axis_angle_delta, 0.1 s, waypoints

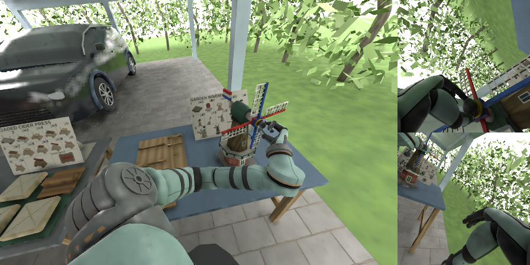R 331 -439 241, 21 35 -91, 87 35 34, 75, tips 13 -4 105, 18 83 105, 4 83 105. L 523 207 355, 33 94 -1, -91 32 -26, 10, tips 8 -23 104, 14 -54 105, 6 -37 58. Base. Head 48 36. Camera 111 63 667, 47 60 -65, 74 -67 -9

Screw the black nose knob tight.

right position: 0.0 0.0 0.0; rotation: 0.79 -0.32 -0.52 0.5; gripper: 7.5; thumb: 0.0 0.0 0.0; index: 0.0 -0.1 0.0; middle: 0.0 0.0 0.0
left position: 0.0 0.0 0.0; rotation: 0.40 0.03 0.91 0.6; gripper: 0.0; thumb: -0.1 -1.6 -0.2; index: 0.4 1.5 -0.4; middle: 0.0 0.0 0.0
base: 0.0 0.0 0.0
head: -1.0 0.0
